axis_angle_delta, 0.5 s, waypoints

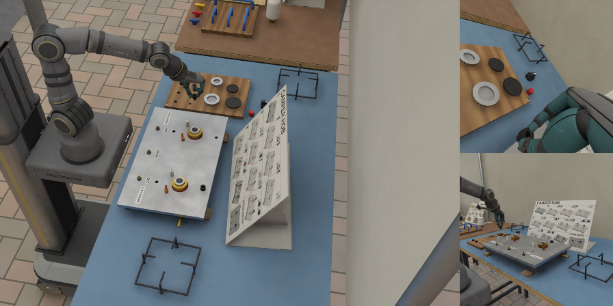R 421 176 119, 0 1 -100, 94 35 0, 5, tips 13 26 104, 13 49 105, 6 37 53. Base. Camera 713 -1008 1229, -9 65 -76, 98 17 3

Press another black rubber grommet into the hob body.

position: 7.8 -8.7 -0.6; rotation: -0.02 -0.01 -1.00 12.8; gripper: 0.0; thumb: 0.1 1.2 -0.3; index: 0.2 -1.2 -0.4; middle: 0.0 0.0 0.0
base: 0.0 0.0 0.0
